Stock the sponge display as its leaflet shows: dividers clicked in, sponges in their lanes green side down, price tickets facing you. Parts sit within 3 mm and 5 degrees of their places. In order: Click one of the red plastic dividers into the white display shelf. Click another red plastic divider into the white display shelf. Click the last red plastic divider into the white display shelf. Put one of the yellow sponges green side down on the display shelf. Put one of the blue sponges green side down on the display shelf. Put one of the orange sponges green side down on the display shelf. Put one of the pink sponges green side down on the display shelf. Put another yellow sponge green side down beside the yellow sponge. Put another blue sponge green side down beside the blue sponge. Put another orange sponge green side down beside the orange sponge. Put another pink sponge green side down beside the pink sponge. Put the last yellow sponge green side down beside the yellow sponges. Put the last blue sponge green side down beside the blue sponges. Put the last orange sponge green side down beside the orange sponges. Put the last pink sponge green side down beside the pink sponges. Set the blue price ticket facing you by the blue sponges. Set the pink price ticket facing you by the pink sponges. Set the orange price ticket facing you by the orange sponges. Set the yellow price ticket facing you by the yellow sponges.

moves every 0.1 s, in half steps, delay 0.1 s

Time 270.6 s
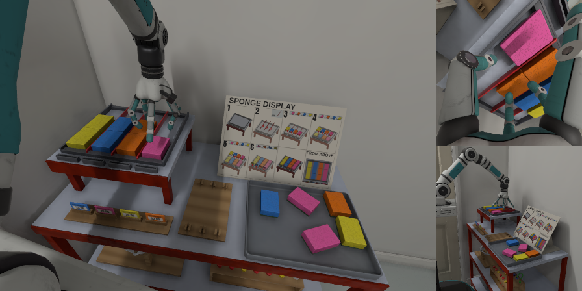C538 R455593392494600492402496522079t500452647i612464630m528539647r472539647l390465632e458476311

R587498453502522499500l496499496
R587500453501522497500
R587500453501522497500
R587504453502522496500
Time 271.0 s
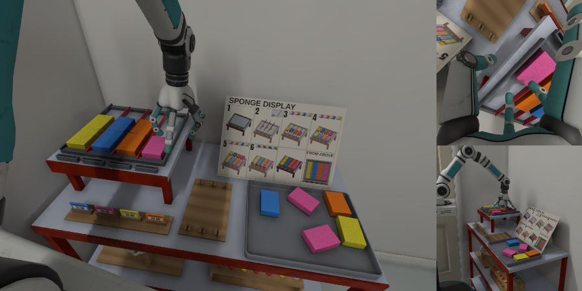C538 R476593381494600495408496539080t500452647i612464630m528539647r472539647l390465632e467470302

R587506453502522496500l498499497
R586508452502522499500
R584512453502522499500
R585514455502522496500l498499498
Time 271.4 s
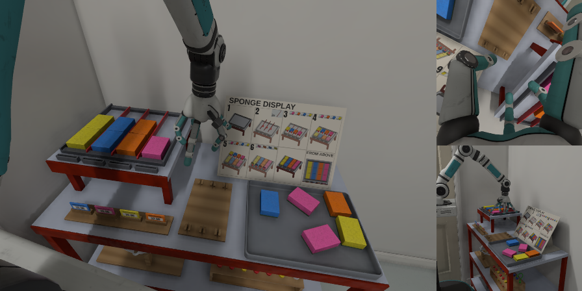C538 R495595371494600498416496554080t500452647i612464630m528539647r472539647l392465633e474468298

R585516457502522496500l498499498
R584520456501520497500
R585522455501520497500
R584524453502522496500
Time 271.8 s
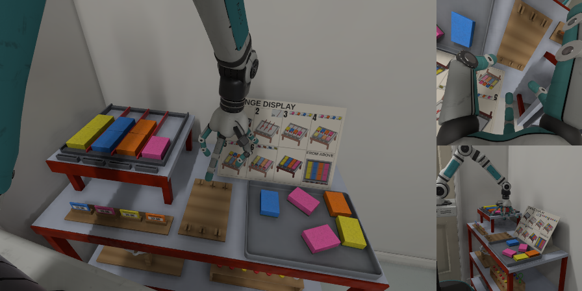C538 R513600363496600500425497567080t500452647i612464630m528539647r472539647l392465634e481468295

R582526454502522496500
R582526454499520496500
R582526454499520496500
R581526455502522496500
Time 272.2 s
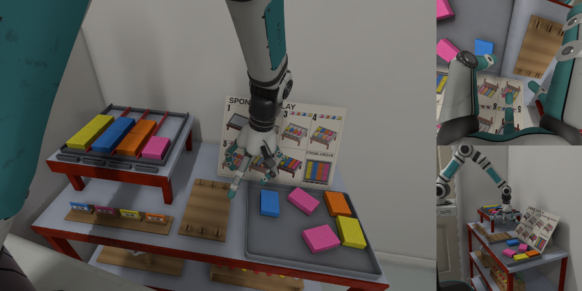C538 R531606353498600501437498578080t500452647i612464630m528539647r472539647l392465634e490471294

R581528455502522496500
R581526455501520497500
R579526456501520497500
R579526456499522496500
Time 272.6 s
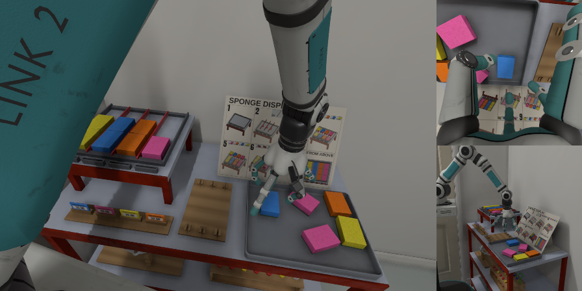C538 R546611345500600502448498585080t500452647i612464630m528539647r472539647l392465634e497474293

R581526455499522496500
R581526455499520496500
R579526456501520494500
R572526461502518496500
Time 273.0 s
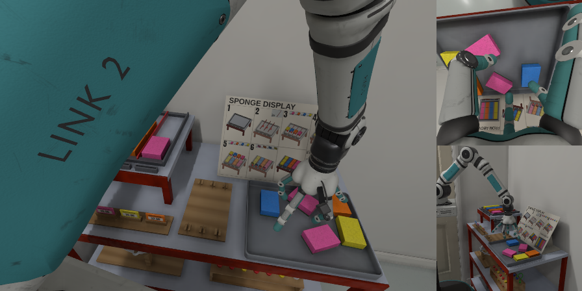C538 R566618335503600502464499593080t500452647i612464630m528539647r472539647l392465634e509481291

R565526464501518497500
R551534473499514498500
R539544479501510497500
R523548487501506497500
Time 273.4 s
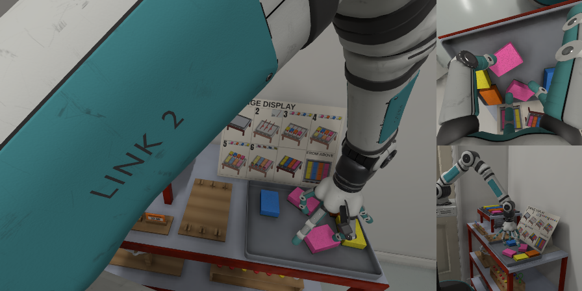C538 R577624329503600502473499596080t500452647i612464630m528539647r472539647l392465634e516486290

R508546494
R501542497
R499538498
R499532498
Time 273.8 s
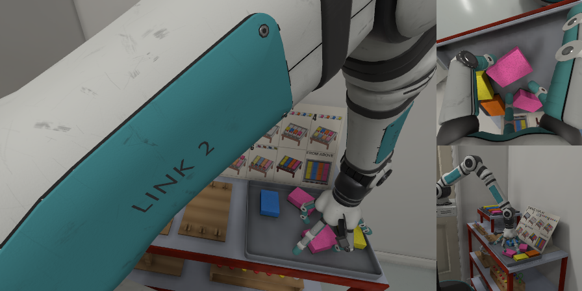C538 R579636328504600502475499597080t500452647i612464630m528539647r472539647l392465634e522494292

R499524498
R499516498
R499510498
R496506498
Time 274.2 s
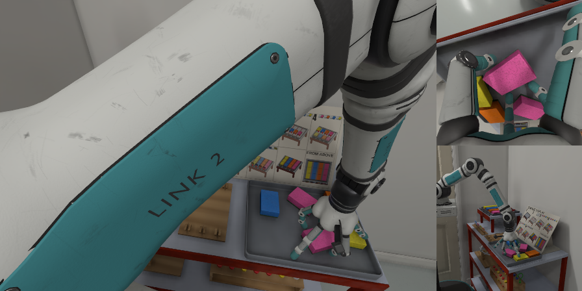C538 R580640328505600502475499597080t500452647i612464630m528539647r472539647l392465634e523497293

hold
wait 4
R497498499
R496498501
hold
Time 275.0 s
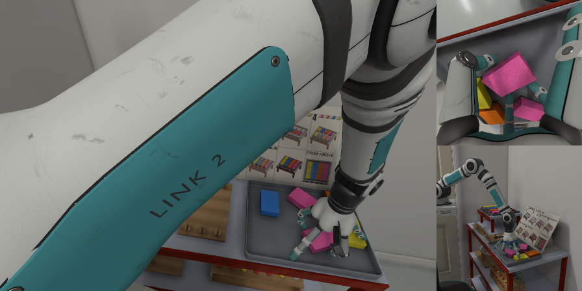C538 R579640328505600502475499597080t500452647i612464630m528539647r472539647l392465634e523497293

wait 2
Rt500501500m499499500r501499500l495499495
R498498501t500505499i499500501m497497499r503496499l496499496
Rt500502500i501500499m499498500r501498500l495499495
Rt500504500m497496500r503496500
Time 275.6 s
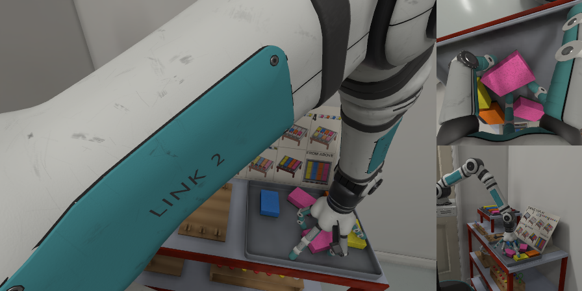C538 R579640329505600502475499597074t500455646i612464630m527537647r473537647l392465633e523498293

Rt500506500i501500499m496494500r504495500
Rt500509500m494492500r506492500
Rm496494500r503495500
Rt500499500m497496500r500499500
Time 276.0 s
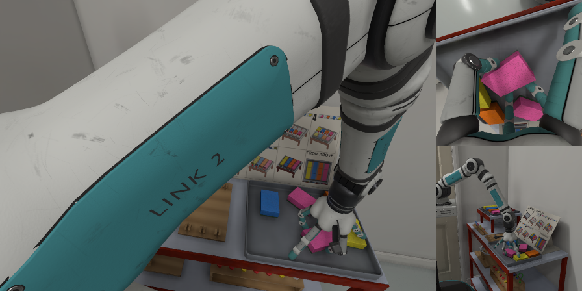C538 R579640329505600502475499597062t500461647i613464629m522531647r477532647l391465633e523498293

Rt500503499m499498499r502497499l496498496
Rt500507498i496501504m497496498r504495498l498499498
Rt500509497i494502505r504494497l502500502
Ri494502505m497496499r504494498l505502504
Rt500507498i494502505m497495499l506502505
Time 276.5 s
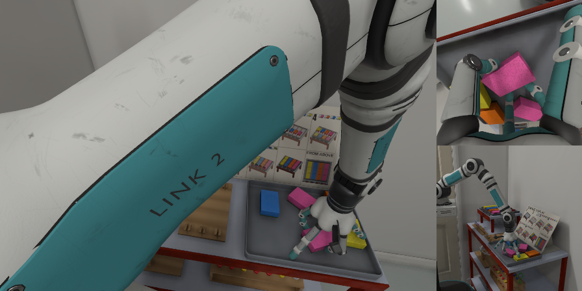C538 R579640329505600502475499597059t500462646i609465633m522530646r478531646l393465634e523498293

Ri494502505l505502504
Ri494502505l506502504
Ri494502504l504501503
Ri494502504r502495499
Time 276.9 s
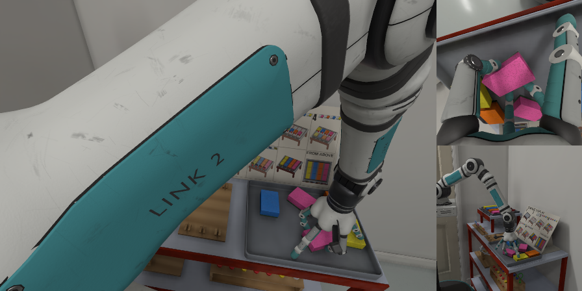C538 R579640329505600502475499597055t500464646i601467639m521529646r479529646l398467638e523497293

Rt500506499i495502503l504501503
Ri494502503m498496499l503501502
R499498498
R499494498t500506498i495501503m497495498r503495498
